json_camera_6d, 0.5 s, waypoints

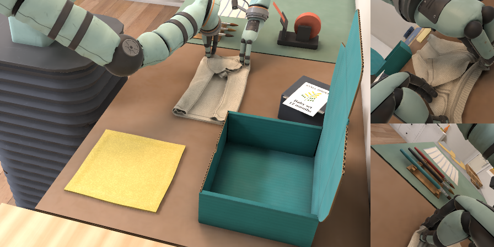R 75 -215 1254, 0 77 63, 38 -59 72, 0, tips 12 29 105, 20 40 105, 5 41 107. L 179 -192 1229, -2 81 59, 29 -56 78, 34, tips 13 -16 104, 18 -62 105, 3 -63 105. Base. Camera 642, 0 -78 -63
{"right": {"position": [0.075, -0.215, 1.254], "rotation": [-0.926, -0.241, 0.292, 0.379, -0.587, 0.715], "gripper": 0.000, "thumb": [0.012, 0.029, 0.105], "index": [0.020, 0.040, 0.105], "middle": [0.005, 0.041, 0.107]}, "left": {"position": [0.179, -0.192, 1.229], "rotation": [-0.958, -0.180, 0.222, 0.285, -0.560, 0.778], "gripper": 0.034, "thumb": [0.013, -0.016, 0.104], "index": [0.018, -0.062, 0.105], "middle": [0.003, -0.063, 0.105]}, "base": [0.000, 0.000, 0.000]}

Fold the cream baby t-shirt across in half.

{"right": {"position": [0.075, -0.212, 1.256], "rotation": [-0.925, -0.242, 0.291, 0.379, -0.586, 0.716], "gripper": 0.000, "thumb": [0.015, 0.050, 0.097], "index": [0.016, 0.029, 0.099], "middle": [0.004, 0.034, 0.102]}, "left": {"position": [0.181, -0.193, 1.233], "rotation": [-0.958, -0.181, 0.221, 0.285, -0.560, 0.778], "gripper": 0.022, "thumb": [0.013, -0.022, 0.104], "index": [0.018, -0.056, 0.105], "middle": [0.003, -0.055, 0.105]}, "base": [0.000, 0.000, 0.000]}
